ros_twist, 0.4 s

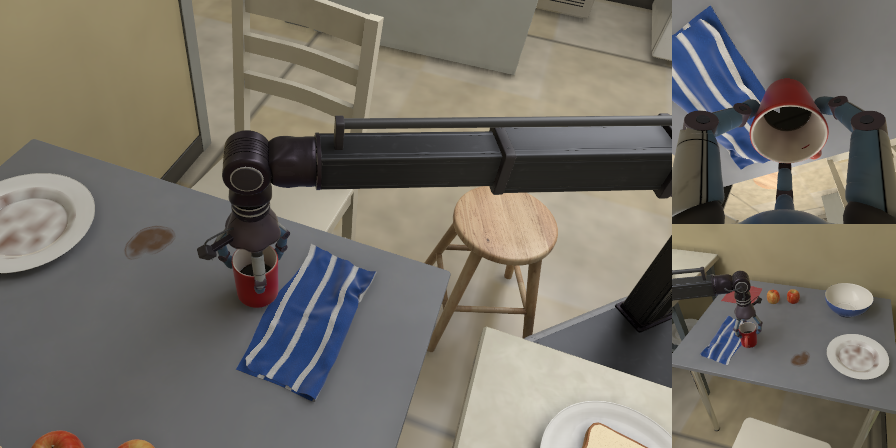R 922 -310 86, 0 0 -100, -18 -98 0, 72, tips 0 -39 146, 40 24 147, -39 24 146. Camera 1090 312 897, -31 -60 -73, -91 41 5

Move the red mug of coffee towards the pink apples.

twist: {linear: {x: 0.001, y: 0.000, z: -0.008}, angular: {x: 0.00, y: 0.00, z: 0.00}}
gripper: {position: 0.056}
thumb: {thumb_x: 0.000, thumb_y: 0.000, thumb_z: 0.000}
index: {index_x: 0.000, index_y: 0.000, index_z: 0.000}
middle: {middle_x: 0.000, middle_y: 0.000, middle_z: 0.000}
